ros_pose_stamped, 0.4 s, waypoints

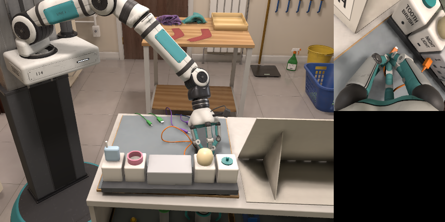R 772 238 881, 56 -31 -77, -68 -71 -20, 1, tips 0 -7 147, 10 -2 148, 3 6 147, -8 10 145, -10 -2 145. Base. Camera 1299 -414 1560, -64 56 -53, 67 75 0
pose: {position: {x: 0.7723, y: 0.2383, z: 0.8805}, orientation: {x: 0.859, y: -0.381, z: 0.340, w: 0.033}}
gripper: {position: 0.0013}
thumb: {thumb_x: 0.0000, thumb_y: -0.0068, thumb_z: 0.1466}
index: {index_x: 0.0097, index_y: -0.0018, index_z: 0.1483}
middle: {middle_x: 0.0027, middle_y: 0.0063, middle_z: 0.1468}
ring: {ring_x: -0.0077, ring_y: 0.0096, ring_z: 0.1447}
little: {little_x: -0.0104, little_y: -0.0024, little_z: 0.1449}
base: {forward: 0.0000, left: 0.0000, turn_left: 0.000}

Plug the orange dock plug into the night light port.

pose: {position: {x: 0.7729, y: 0.2379, z: 0.8929}, orientation: {x: 0.857, y: -0.387, z: 0.339, w: 0.035}}
gripper: {position: 0.0184}
thumb: {thumb_x: 0.0000, thumb_y: -0.0193, thumb_z: 0.1463}
index: {index_x: 0.0182, index_y: -0.0059, index_z: 0.1465}
middle: {middle_x: 0.0111, middle_y: 0.0154, middle_z: 0.1465}
ring: {ring_x: -0.0115, ring_y: 0.0160, ring_z: 0.1465}
little: {little_x: -0.0188, little_y: -0.0062, little_z: 0.1468}
